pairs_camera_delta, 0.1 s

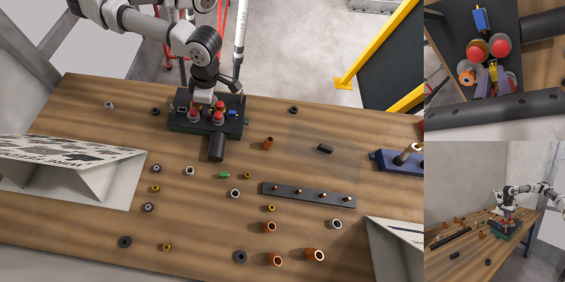R -17 -107 635, 0 45 89, -16 88 -44, 13. Base. Camera 609, 0 -44 -90

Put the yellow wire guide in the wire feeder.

position x=+0 y=+1 z=+5 grip=-6 | base forward=+0 left=+0 turn_left=+0.0
